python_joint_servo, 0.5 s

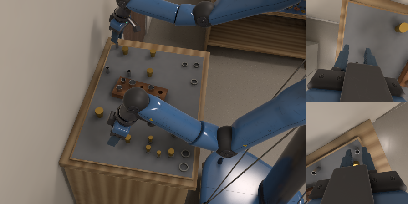R joints 9 50 44 -2 -81 10, 745 -326 69, 23 -8 -97, -32 -95 0, 27. L joints 0 24 98 0 -102 0, 628 215 112, 34 0 -94, 0 -100 0, 40. Torso joints 697. Base. Camera 435 811 1070, 7 -62 -78, -99 -16 4
right.servo_j([0.151, 0.877, 0.771, -0.043, -1.411, 0.181])
right.gripper.move(0.027)
left.servo_j([-0.001, 0.423, 1.705, -0.004, -1.777, -0.004])
left.gripper.move(0.040)
torso.move(0.697)
base.move(0.000, 0.000, 0.000)

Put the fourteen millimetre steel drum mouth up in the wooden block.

right.servo_j([0.149, 0.873, 0.698, -0.045, -1.325, 0.186])
